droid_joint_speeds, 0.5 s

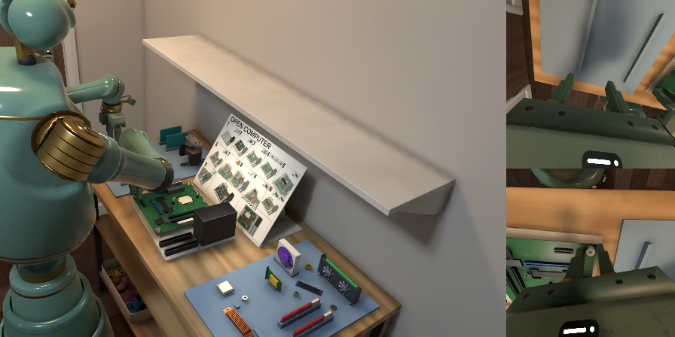R joints 56 -12 -89 67 82 -100 -81, 354 127 42, 0 0 -100, -20 98 0, 24. L joints 16 48 -15 112 100 -132 76, 384 360 131, 0 0 -100, 0 -100 0, 58. Torso joints 389. Base. Camera -188 -1030 964, 58 62 -53, 78 -62 11

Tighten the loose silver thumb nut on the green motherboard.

[0.05, -0.01, -0.07, 0.00, 0.05, 0.06, -2.00, 0.79, 0.00, 0.00, 0.00, 0.00, 0.00, 0.00, 0.00, 0.47, 0.000, 0.000, 0.000, 0.000]
